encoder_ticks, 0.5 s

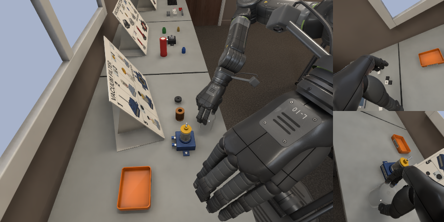R joints 58 81 -77 125 53 -45 36, 393 -299 922, 0 0 -100, 94 34 0, 49, tips 15 15 125, 24 79 126, 6 79 125, -10 40 59, -21 39 54. L joints 82 -7 -35 69 20 -109 37, 583 -15 1200, 0 0 -100, -100 0 0, 96, tips 15 12 123, 21 -106 124, 4 -106 125, -13 -107 122, -28 -104 102. Torso joints 342. Camera 716 47 1457, -26 -62 -74, -91 42 -3
2709,2964,1176,3468,2654,1534,2460,49,15,15,125,24,79,126,6,79,125,-10,40,59,-21,39,54,2979,1972,1652,2834,2278,810,2471,96,15,12,123,21,-106,124,4,-106,125,-13,-107,122,-28,-104,102,342

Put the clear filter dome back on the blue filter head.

2743,2974,1206,3486,2716,1489,2434,34,16,36,121,23,68,124,6,69,123,-10,41,57,-21,41,52,2979,1972,1652,2835,2279,809,2471,96,15,12,123,21,-106,124,4,-106,125,-13,-107,122,-28,-104,102,342
